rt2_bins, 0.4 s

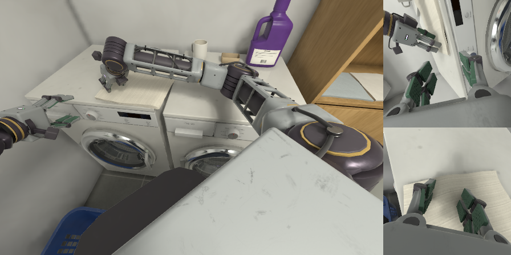R 744 -113 38, 66 12 -75, 18 -98 0, 60. L 628 71 75, 65 -64 -41, -30 29 -91, 63. Camera 87 -46 422, 50 -38 -78, -61 -79 0

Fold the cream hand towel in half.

0 127 129 125 128 127 130 119 128 128 128 128 128 128 112
